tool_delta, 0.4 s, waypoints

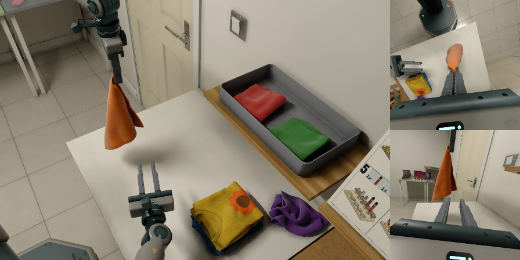R -156 894 677, -20 4 98, 98 1 20, 30. L -247 690 881, -1 100 0, -37 0 93, 4. Base. Camera 1115, 0 73 69, 100 0 0

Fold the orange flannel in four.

R503495499500500500500 L505500497500500500498 B500500500
